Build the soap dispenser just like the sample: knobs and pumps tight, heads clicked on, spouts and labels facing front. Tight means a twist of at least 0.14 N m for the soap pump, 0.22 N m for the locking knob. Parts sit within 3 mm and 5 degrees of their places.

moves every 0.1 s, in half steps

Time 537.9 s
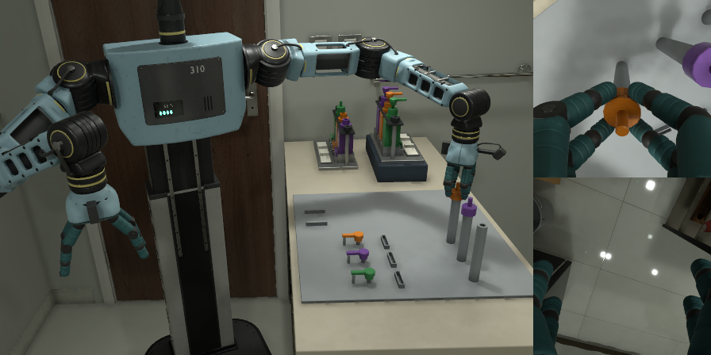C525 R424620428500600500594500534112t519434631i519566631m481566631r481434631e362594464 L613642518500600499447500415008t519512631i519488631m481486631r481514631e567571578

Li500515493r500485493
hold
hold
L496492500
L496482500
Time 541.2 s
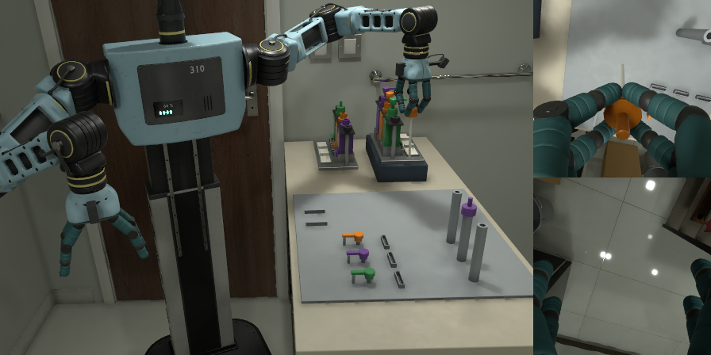C525 R424620428500600500594500534112t519434631i519566631m481566631r481434631e363594464 L591600555501600500523500403000t519507628i519492629m481488630r481513630e542553614

hold
hold
B500500503
B499500513
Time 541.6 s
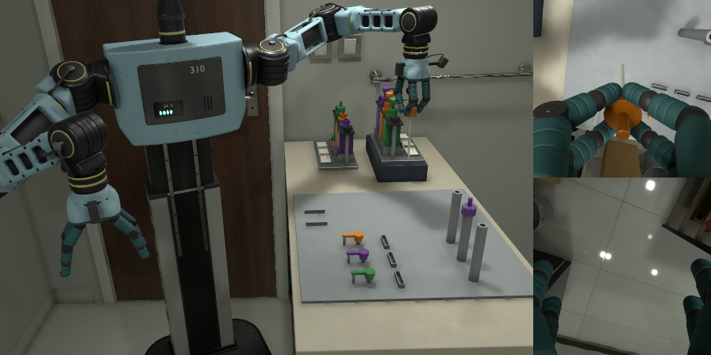C525 R425620428500600500594500535112t519434631i519566631m481566631r481434631e363594463 L590600556501600500524500403000t519508628i519492629m481488630r481513630e542553614

B498499527
B498499541
B498498553
B497498563
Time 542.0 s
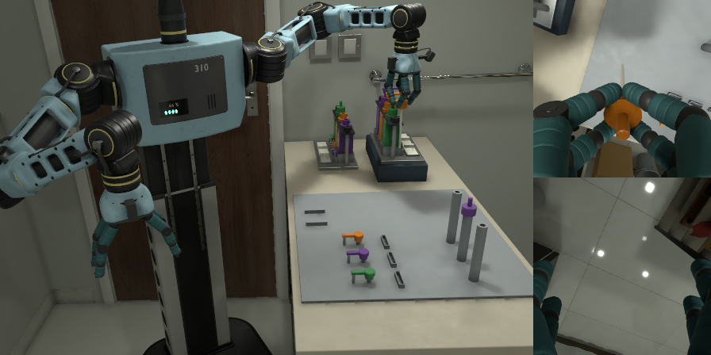C525 R441620428500600500588500547112t519434631i519566631m481566631r481434631e373594456 L588600577500600500537500407000t519507628i519492629m481488630r481513630e534553626

B496498571
B496498575
B496498575
B496498573
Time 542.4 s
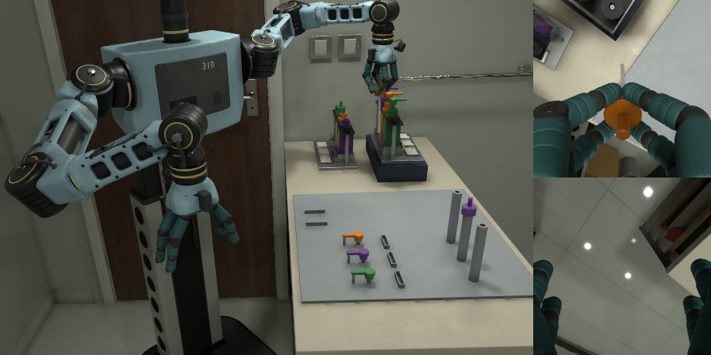C525 R465620432500600500578500563112t519434631i519566631m481566631r481434631e395594446 L581600606500600500554500416000t519507628i519492629m481488630r481513630e516553646

B496498568
B497498560
B498499550
B498499538
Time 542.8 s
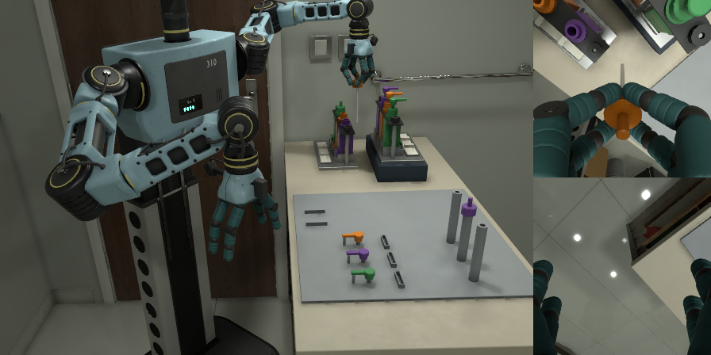C525 R487620441500600500564500577112t519434631i519566631m481566631r481434631e415594441 L568600634500600500569500428000t519507628i519492629m481488630r481513630e498553660

B499499524
hold
hold
L496498499
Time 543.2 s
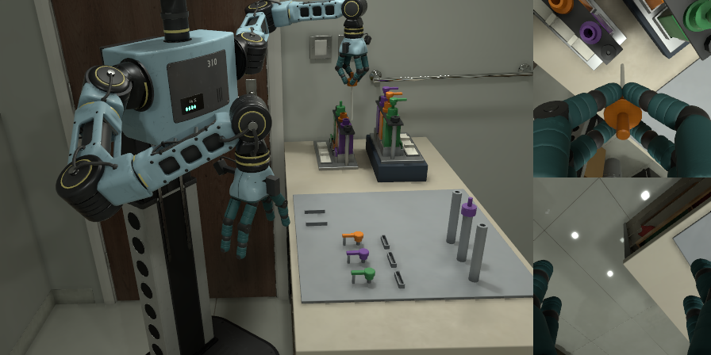C525 R491620442500600500562500579112t519434631i519566631m481566631r481434631e420594440 L565600638500600501571500430000t519507628i519492629m481488630r481513630e493553663

hold
hold
L496498509
L496498516500498500500
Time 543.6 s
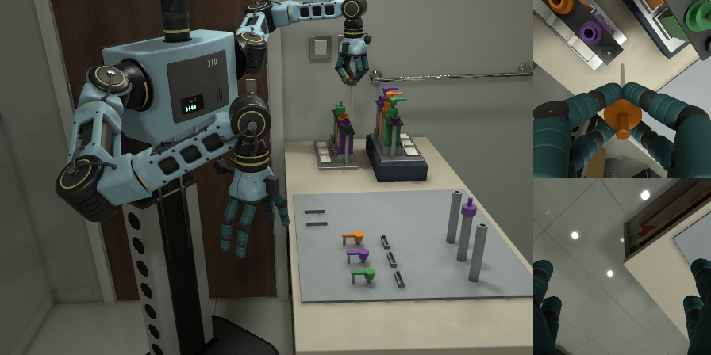C525 R490620442500600500562500578112t519434631i519566631m481566631r481434631e420594440 L565600638500600501571500430000t519507628i519492629m481488630r481513630e493553662

L497498529500496500500
L495500539500494500500
L496500554500494500500
L496500565501492498500
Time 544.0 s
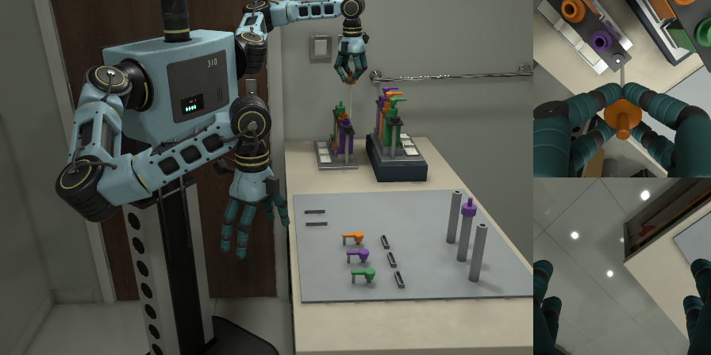C525 R490620442500600500562500578112t519434631i519566631m481566631r481434631e420594440 L565600645500600500573500432000t519507628i519492629m481488630r481513630e491552663

L495500578501492498500
L496500587501490498500
L496500591502490501500
L494498590502490501500
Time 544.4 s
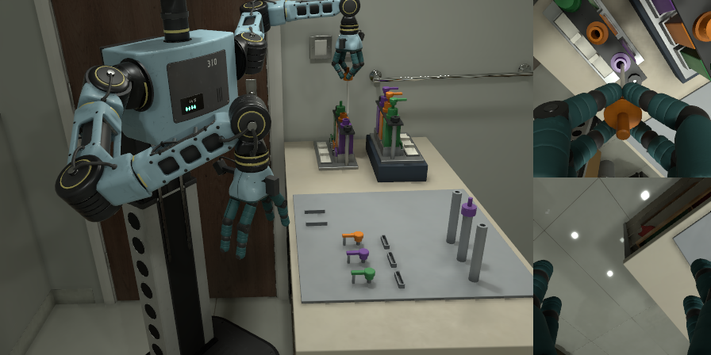C525 R490620442500600500562500578112t519434631i519566631m481566631r481434631e420594440 L565600660500600500577500436000t519507628i519492629m481488630r481513630e489552663

L494498586502490501500
L495498578503490499500
L494502564
L493508549503494499500
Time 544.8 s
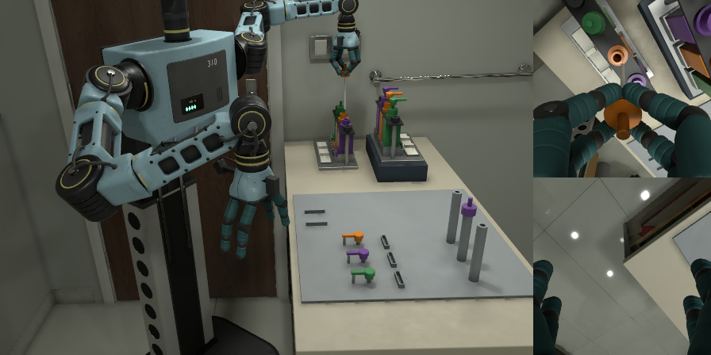C525 R490620442500600500562500578112t519434631i519566631m481566631r481434631e420594440 L565601672500600500580500440000t519507628i519492629m481488630r481513630e489552663

L494512530
L494516515
L496512505
hold
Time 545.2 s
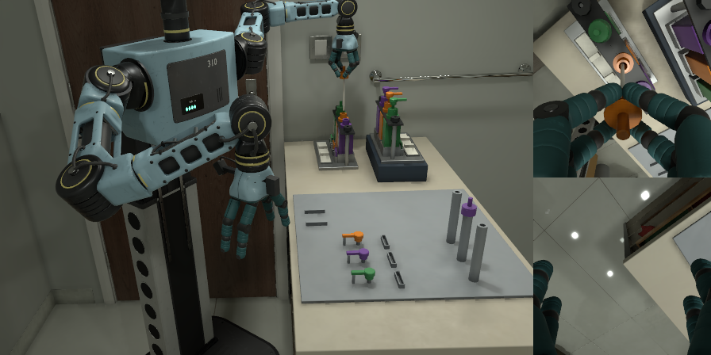C525 R491620442500600500562500578112t519434631i519566631m481566631r481434631e420594440 L564603675500600501581500441000t519507628i519492629m481488630r481513630e489553663

hold
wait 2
L497500497
L496504494
L496510494500498500500
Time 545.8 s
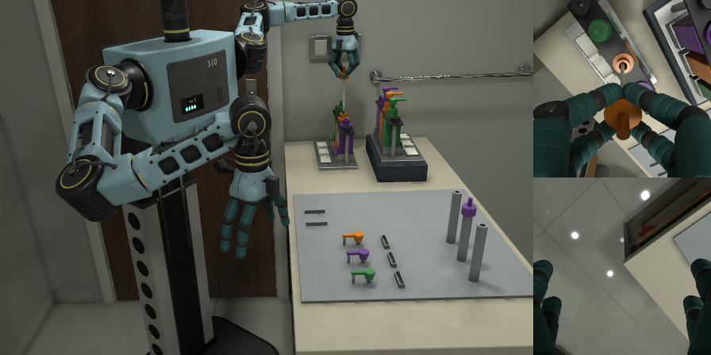C525 R490620442500600500562500578112t519434631i519566631m481566631r481434631e420594440 L564604675500600501581500441000t519507628i519492629m481488630r481513630e489553663

L495516496
L496524499498496499500
L497530501498494499500
L497538501500490500500
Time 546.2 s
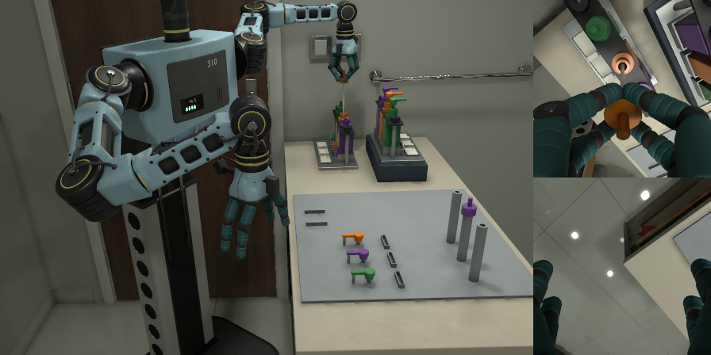C525 R490620442500600500562500578112t519434631i519566631m481566631r481434631e420594440 L564608675500600501582500443000t519507628i519492629m481488630r481513630e488553663

L497544501500488500500e499516504
L496550500500486500500
L496554499500482500500
L496558500501480498500
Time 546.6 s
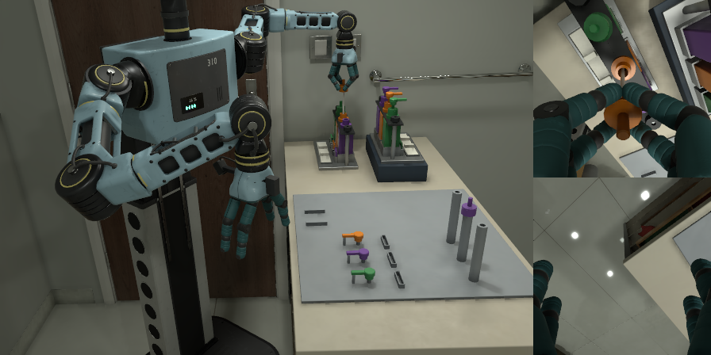C525 R490620442500600500562500578112t519434631i519566631m481566631r481434631e420593440 L564615675500600500586500449000t519507628i519492629m481488630r481513630e489556664

L497558501501480498500
L497556501501482498500
L498550499500482500500
L498544499500484500500
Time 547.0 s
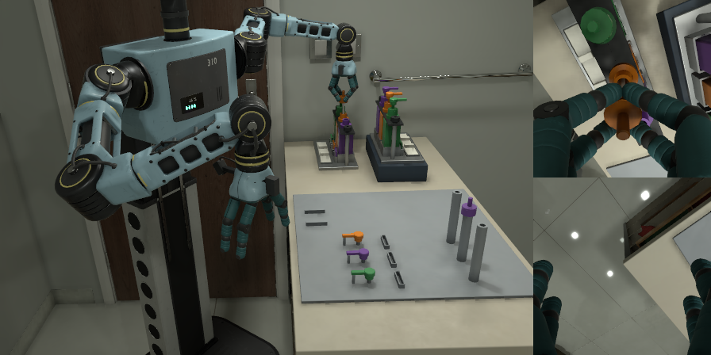C525 R490620442500600500562500578112t519434631i519566631m481566631r481434631e420593440 L564626675500600501592500460000t519507628i519493629m481488630r481513630e490558664

L497540501500486500500
L496534500500488500500
L496528500501490498500
L497520503
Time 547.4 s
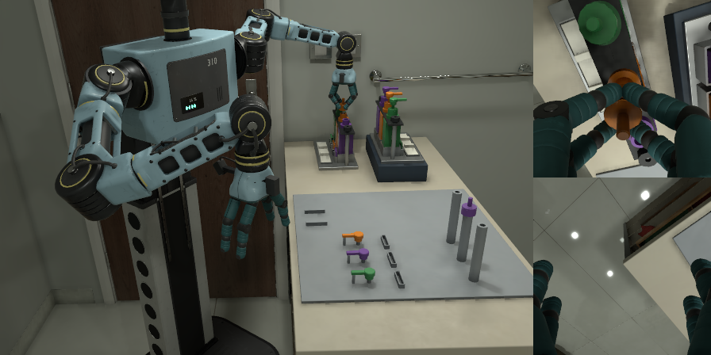C525 R490620442500600500562500578112t519434631i519566631m481566631r481434631e420593440 L564632675500600501594501467000t519507628i519493629m481488630r481513630e491559664

L497512503501494498500
L497506503
L497502501500498500500
hold
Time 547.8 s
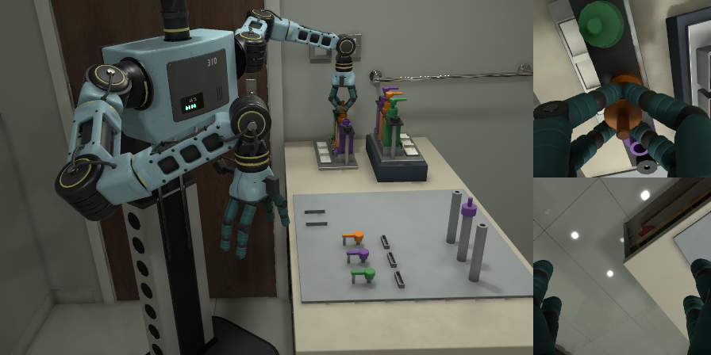C525 R490620442500600500562500578112t519434631i519566631m481566631r481434631e420593440 L564634675500600501595500470000t519507628i519493629m481488630r481513630e491559664

hold
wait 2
L500500500
L500502500
L500504500
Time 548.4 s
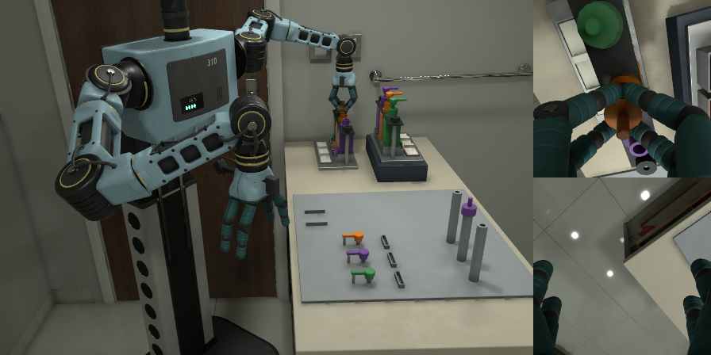C525 R490620442500600500562500578112t519434631i519566631m481566631r481434631e420593440 L564635676500600501595500470000t519507628i519493629m481488630r481513630e492559664

L499504502
L497504501
L497504501
L496504500
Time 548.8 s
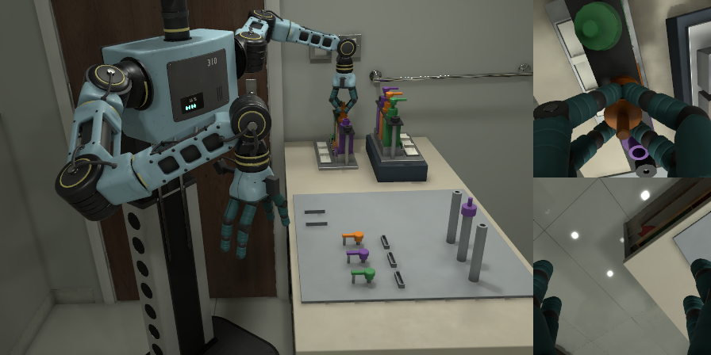C525 R490620442500600500562500578112t519434631i519566631m481566631r481434631e420593440 L565636676500600501595500470000t519507628i519493629m481488630r481513630e492560664

L497506501
L498498499
L498498499
hold
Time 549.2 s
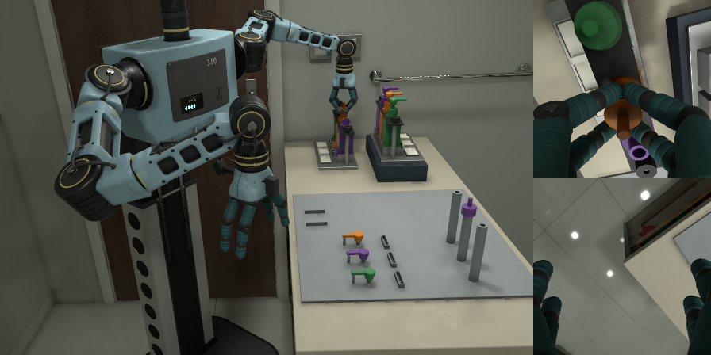C525 R490620442500600500562500578112t519434631i519566631m481566631r481434631e420593440 L565636676500600501595500470000t519507628i519493629m481489630r481513630e492560664

L497498501
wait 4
L496498499
hold
hold
L496498500
L496500500
L496502500
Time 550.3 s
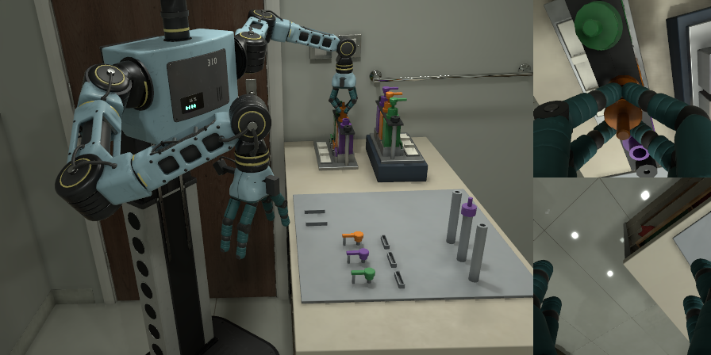C525 R490620442500600500562500578112t519434631i519566631m481566631r481434631e420593440 L564636676500600501595500470000t519507628i519493629m481489630r481513630e492559664

hold
L498504499
L498504499
L498506499
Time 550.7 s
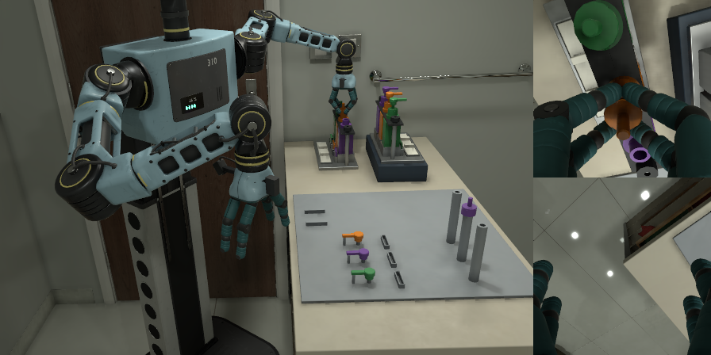C525 R490620442500600500562500578112t519434631i519566631m481566631r481434631e420593440 L564637676500600501595500470000t519507628i519493629m481489630r481513630e492560664

hold
L497504501
L498504499
L496504499
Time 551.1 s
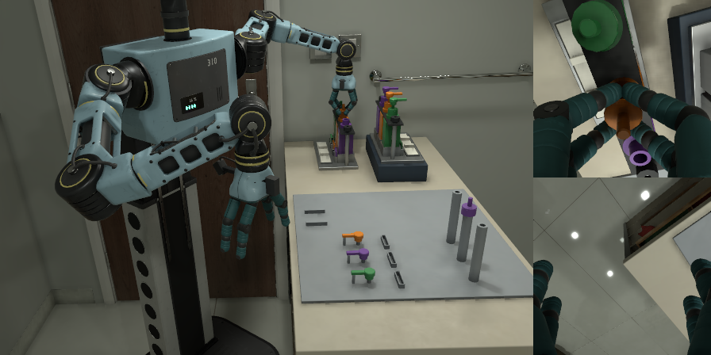C525 R490620442500600500562500578112t519434631i519566631m481566631r481434631e420593440 L564638676500600500595500470000t519507628i519493629m481489630r481513630e492560664

L498498499
L497498501
hold
hold
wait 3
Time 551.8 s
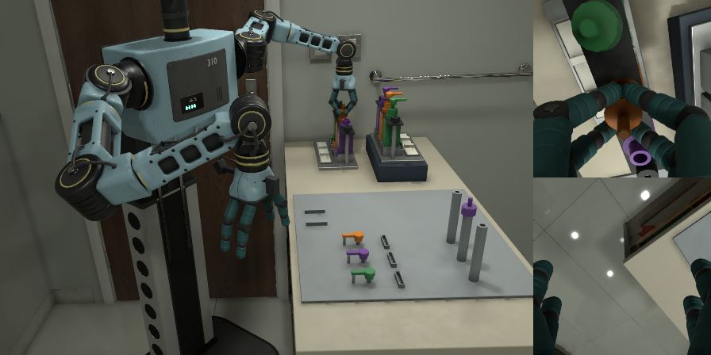C525 R490620442500600500562500578112t519434631i519566631m481566631r481434631e420593440 L564638676500600500595500469000t519507628i519493629m481489630r481513630e492560664

L498498499500516500500
L498500499500536500500
L498500499502560501500
L496500499503580499500
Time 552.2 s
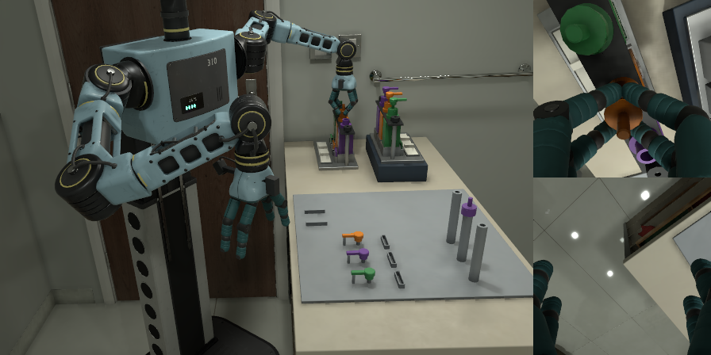C525 R490620442500600500562500578112t519434631i519566631m481566631r481434631e420593440 L565638676500600500589500454000t519507628i519493629m481489630r481513630e493560664

L496500499501600498500
L496500500501614498500
L497500501500624500500
L496500500500628500500
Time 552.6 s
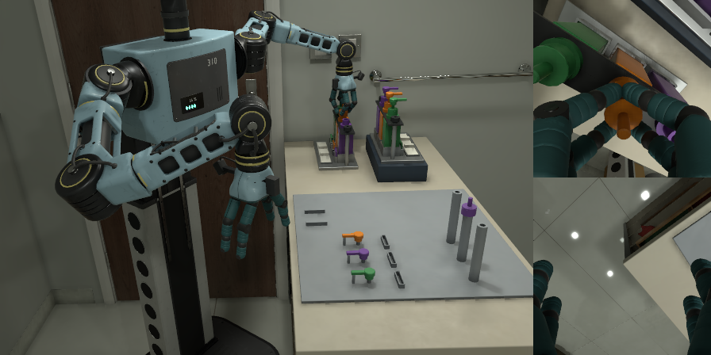C525 R491620442500600500562500578112t519434631i519566631m481566631r481434631e420593440 L565638676500600500545500411000t520507628i519493629m481489630r481513630e492560664

L496500500500628500500
L496500499501628498500
L496500499501628498500
L496498499501628498500
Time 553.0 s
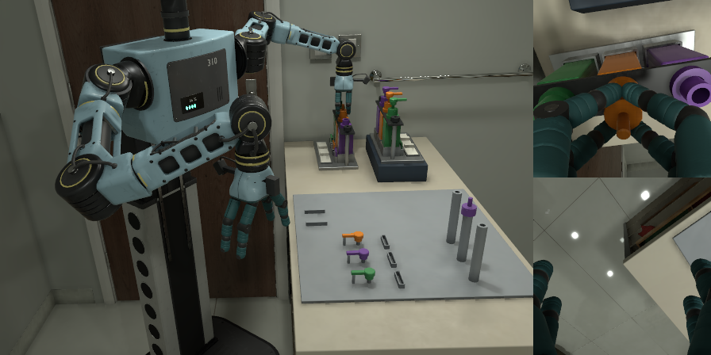C525 R491620442500600500562500578112t519434631i519566631m481566631r481434631e420593440 L565638676500600500472500404000t520507628i519493629m481489630r481513630e492561664

L496498500500628500500
L497500501500628500500
L497500501500628500500
L497500501498628499500
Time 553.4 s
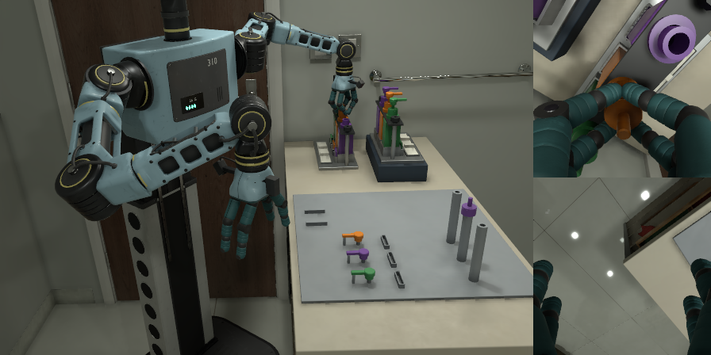C525 R490620442500600500562500578112t519434631i519566631m481566631r481434631e420593440 L565638676500600500419500441000t520507628i519493629m481489630r481513630e492561664

L497500501498628499500
L497500501500628500500
L497500501500628500500
L496500500500628500500
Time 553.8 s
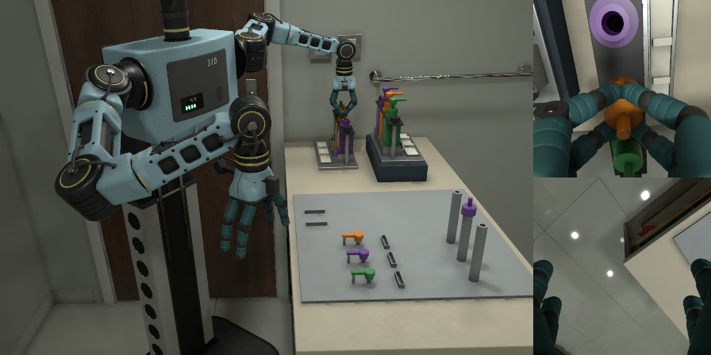C525 R490620442500600500562500578112t519434631i519566631m481566631r481434631e420593440 L565638675500600500402500521000t520507628i519493629m481489630r481513630e492562664

L496500500500628500500
L496500500500628500500
L497500501499628502500
L497500501499628502500
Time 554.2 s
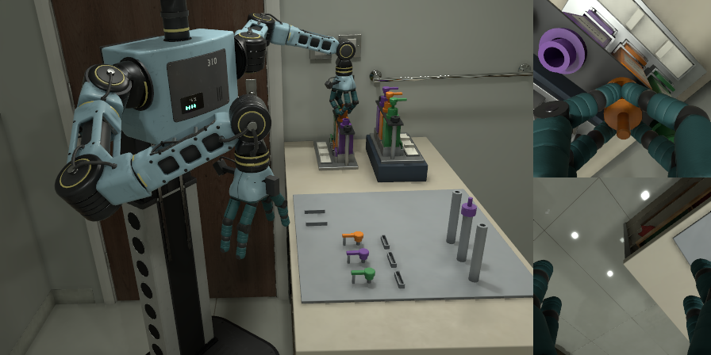C525 R490620442500600500562500578112t519434631i519566631m481566631r481434631e420593440 L565638675500600500443500582000t520507628i519493629m481489630r481513630e491562664

L497500501499628502500
L498500499500628500500
L498500499500628500500
L498498499500630500500
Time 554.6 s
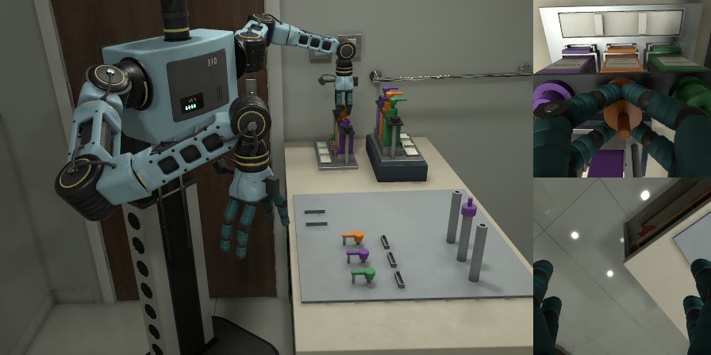C525 R490620442500600500562500578112t519434631i519566631m481566631r481434631e420593440 L564638675500600500514500599000t520507628i519493629m481489630r481513630e492563664

L497500501500630500500
L497500501500628500500
L497500501500610500500
L498500499502586501500
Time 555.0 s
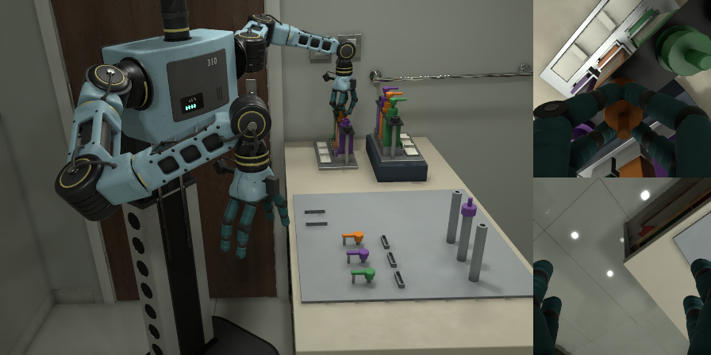C525 R490620442500600500562500578112t519434631i519566631m481566631r481434631e420593440 L564638675500600500577500564000t520507628i519493629m481489630r481513630e492563664

L498500499502554501500
hold
L497500501500510500500
hold
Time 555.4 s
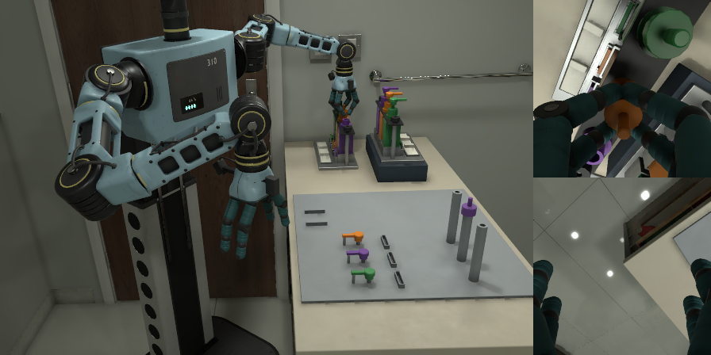C525 R490620442500600500562500578112t519434631i519566631m481566631r481434631e420593440 L564638675500600501589500545000t520507628i519493629m481489630r481513630e492563664

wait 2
L498498499500500500500t499497499i500509496m500511495r500487495
Lt499502501i500502499m500505498r500493498
Lt499509502i500493501m500496500r500502500
Lt499512503i500489502m500492502r500506501
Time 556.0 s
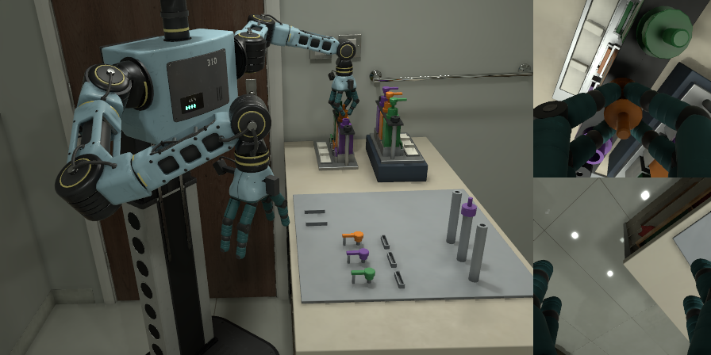C525 R490620442500600500562500578112t519434631i519566631m481566631r481434631e420593440 L564638675500600500590500544004t519511629i519490629m481487630r481514630e492563664

Lt499512503i500488502m500492502r500506501
Li500489502m500493502r500506501
Lt500502500i500492501m500497500r500503500
Li500498500m500499500r500501500
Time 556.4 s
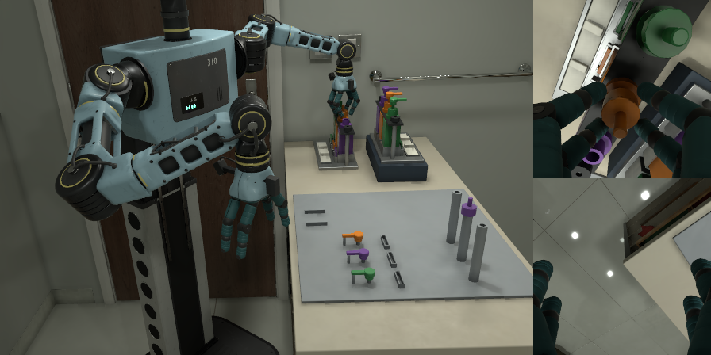C525 R491620442500600500562500578112t519434631i519566631m481566631r481434631e420593440 L565638675500600500590500544025t518520632i519479631m481480631r481520631e492563664

L496498500500494500500i500501500m500501500
L496496500500480500500m500501500
L497496501500460500500i500502500
L498496499500436500500
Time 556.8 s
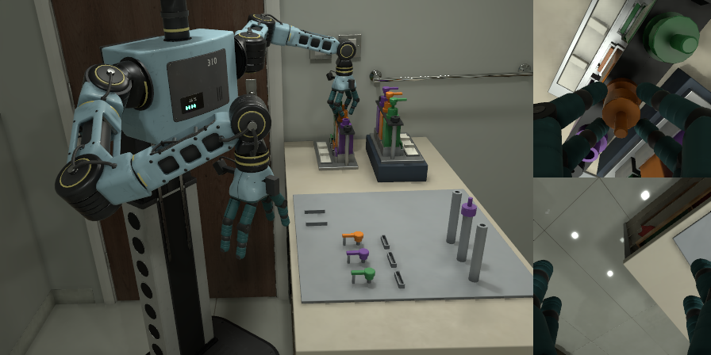C525 R490620442500600500562500578112t519434631i519566631m481566631r481434631e420593440 L564638676500600500583500556023t519519631i519480631m481480631r481520631e492563664

L498496499500418500500
L498498499500406500500
L498498499500394500500
L498498499500382500500
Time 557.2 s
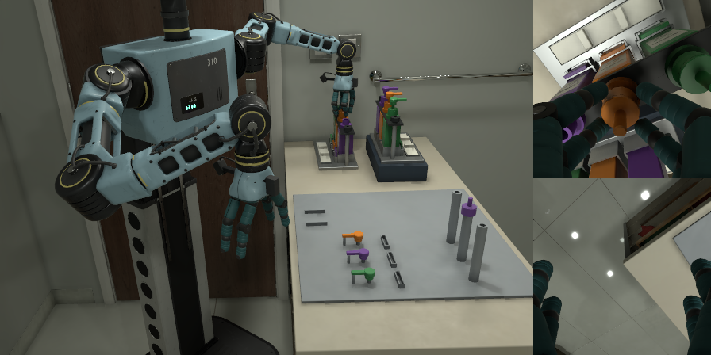C525 R490620442500600500562500578112t519434631i519566631m481566631r481434631e420593440 L565638675499600500548500588023t519519631i519481631m481480631r481520631e492561664

L498498499500370500500e500498500
L498498499500364500500
L496498500500360500500
L496498500500360500500
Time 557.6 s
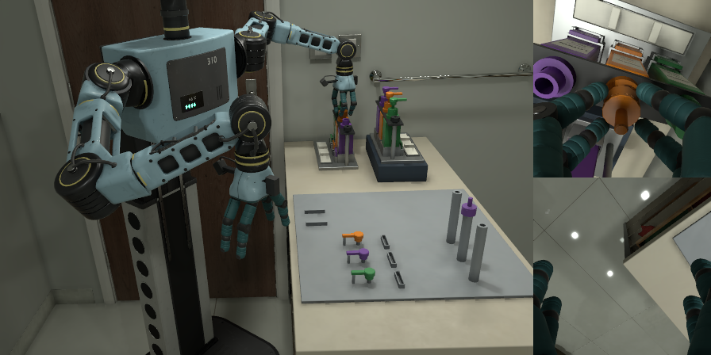C525 R490620442500600500562500578112t519434631i519566631m481566631r481434631e419593440 L565638675499600500472500596023t519519631i519481631m481480631r481520631e492561664

L496496500500360500500
L497496501500360500500
L496498499500360500500
L496500499500360500500e501494498
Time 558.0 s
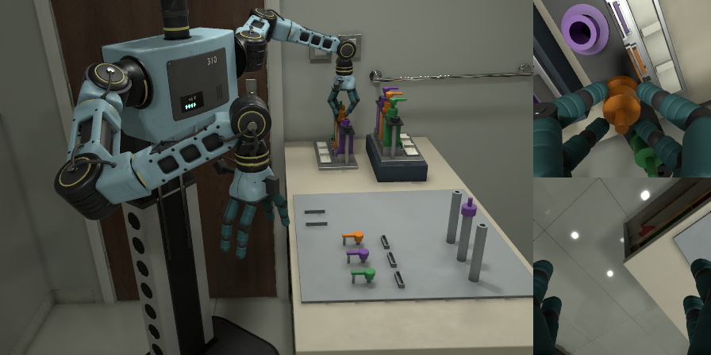C525 R490620442500600500562500578112t519434631i519566631m481566631r481434631e419593440 L565638675499600500407500536023t519519631i519481631m481480631r481520631e493558664

L496500499500360500500e501496498
L497498501501360498500
L497498501501360498500
L497498501500360500500
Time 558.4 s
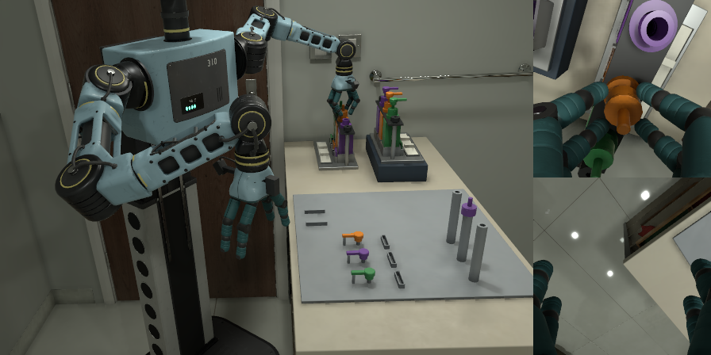C525 R490620442500600500562500578112t519434631i519566631m481566631r481434631e420593440 L565638676500600500410500456023t519519631i519481631m481480631r481520631e493557663

L496498499500360500500
L496498499500360500500
L498498499501360498500e503490499
L498498499501360498500
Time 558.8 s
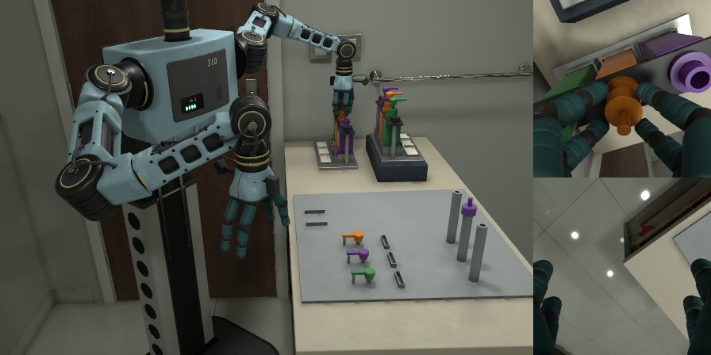C525 R491620442500600500562500578112t519434631i519566631m481566631r481434631e420593440 L565638676500600500461500408023t519519631i519481631m481480631r481520631e494555663

L498498499501360498500
L496500499500360500500
L496498499500360500500
L498498499500360500500
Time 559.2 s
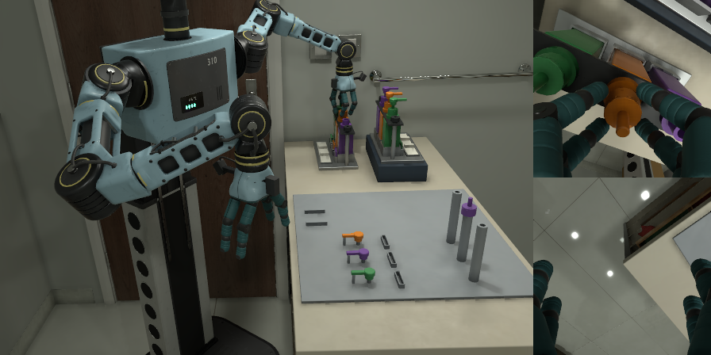C525 R490620442500600500562500578112t519434631i519566631m481566631r481434631e420593440 L565638676500600500541500409023t519519631i519481631m481480631r481520631e496552662

L497498501500366500500
L496498500500378500500
L496498500500404500500
L498498499501442498500e501498498
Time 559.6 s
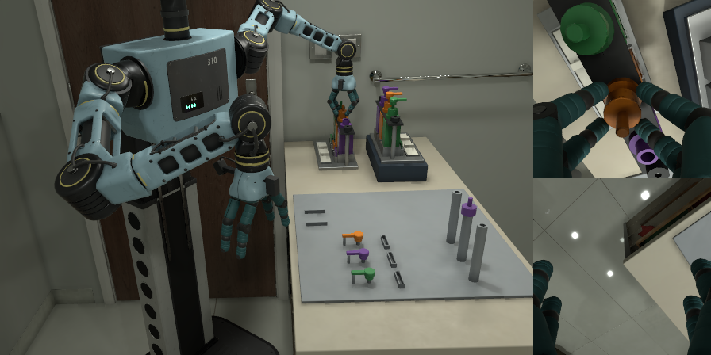C525 R490620442500600500562500578112t519434631i519566631m481566631r481434631e419593440 L564638676500600500593500463023t519519631i519481631m481480631r481520631e497550661

hold
L498498499500492500500
hold
hold
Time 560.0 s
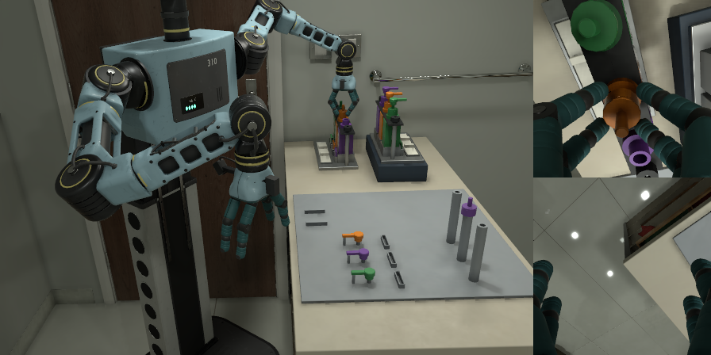C525 R490620442500600500562500578112t519434631i519566631m481566631r481434631e420593440 L565638676500600500595500470023t519519631i519481631m481480631r481520631e497550661

Lt500496500i500504500m500504500r500497500
Lt500495500i500506500m500506500r500495500
Lt500495500
Lt500495500i500506500m500506500r500495500
Lt500495500i500506500m500501499r500495500
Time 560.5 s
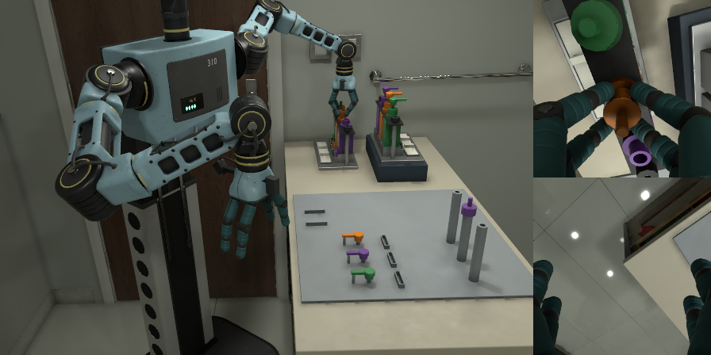C525 R490620442500600500562500578112t519434631i519566631m481566631r481434631e420593440 L564638676500600500595500470011t519514631i519486631m481485632r481516631e497550661

Lt500495500i500506500r500500499
Lt500495500i500501500r500501500
Lt500494499i500500499
Lt500494500
Lt500496498i500508497m500506498r500495498
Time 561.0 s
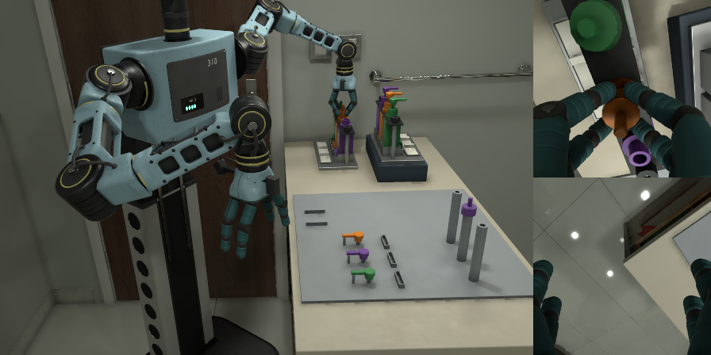C525 R491620442500600500562500578112t519434631i519566631m481566631r481434631e420593440 L565638676500600500595500469005t519508632i519487632m481484631r481516631e497550661

Lt500493496i500515495m500512496r500488496
Lt500490494i500520492m500518493r500483493
hold
L496498499500508500500t499494497i500511495m500511496r500490496
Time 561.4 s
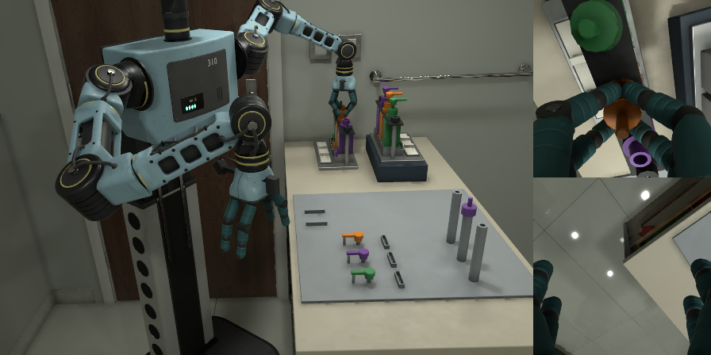C525 R490620442500600500562500578112t519434631i519566631m481566631r481434631e420593440 L564638676500600500595500469000t519507630i519492631m481487631r481513631e497550661

L496498499500524500500m500510496
L496498499501548498500
L498500499501570498500
L498500499500590500500
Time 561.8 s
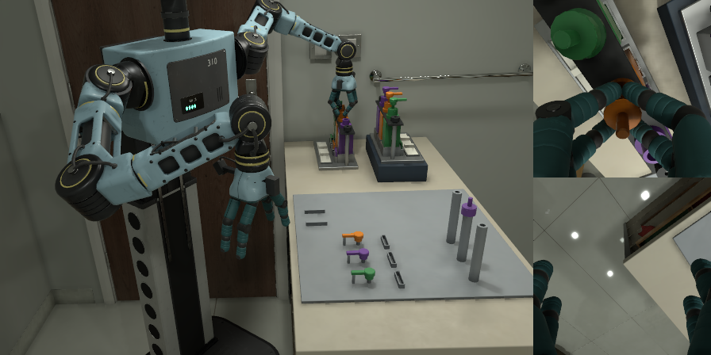C525 R490620442500600500562500578112t519434631i519566631m481566631r481434631e420593440 L565638676500600501586500449000t519508630i519492631m481487631r481514631e496551662

L496500499500608500500i500512495r500489496
L496500499500620500500t499492497i500513494m500512495r500487495
L496500500500626500500t499491496i500515493m500514494r500485494
L496500500500628500500
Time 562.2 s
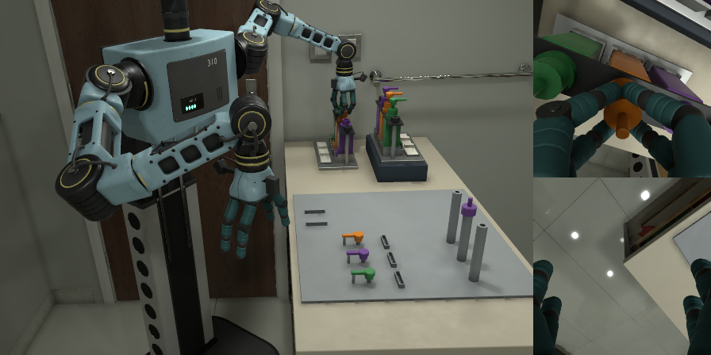C525 R490620442500600500562500578112t519434631i519566631m481566631r481434631e420593440 L565638676500600500536500407000t519507630i519492631m481487630r481514631e496553662

L496500500500628500500
L497500501500628500500
L498500499500628500500
L498500499500628500500
